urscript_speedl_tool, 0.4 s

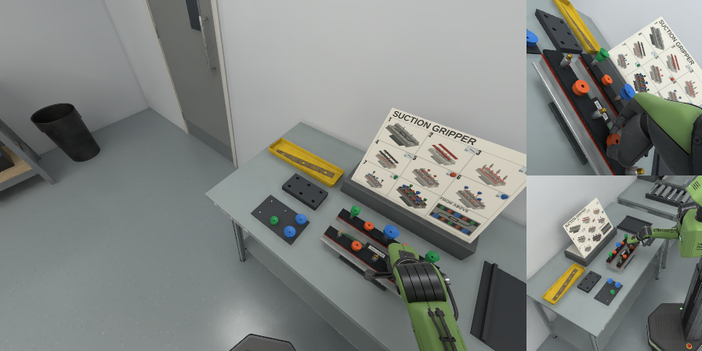R 364 632 209, 22 97 -8, 38 -1 92, 8, tips 11 30 123, 17 60 124, 7 45 63, -10 43 55. Base. Camera 1598, 0 74 67, 100 0 0

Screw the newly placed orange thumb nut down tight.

speedl(in_tool([-0.001, 0.002, 0.000, 0.00, 0.00, 0.00]), a=5)
rq_move(220)
set_thumb([-0.021, -0.093, 0.034])
set_index([-0.012, 0.094, 0.043])
set_middle([0.000, 0.000, 0.000])
set_ring([0.000, 0.000, 0.000])
set_base([0.000, 0.000, 0.000])
